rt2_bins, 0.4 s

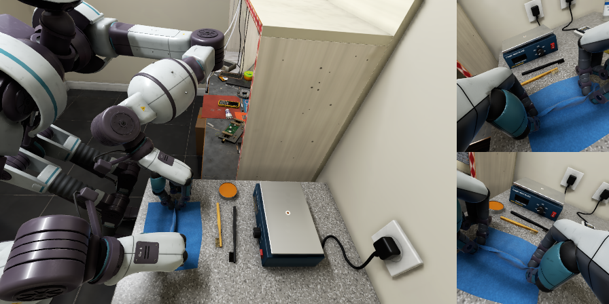R 496 -477 129, -1 22 -97, 100 4 0, 0, tips 22 48 152, 25 68 154, 9 56 78. L 493 -344 130, 1 -22 -98, -100 -5 0, 0, tips 22 -47 152, 25 -68 154, 9 -55 81. Camera 590 -658 647, 7 71 -70, 100 -3 8

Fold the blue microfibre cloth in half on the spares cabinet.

0 128 128 128 128 128 128 255 128 130 128 128 126 128 128 128 128 125 128 131 128 126 128 244 127 134 129 127 121 129 127 129 136
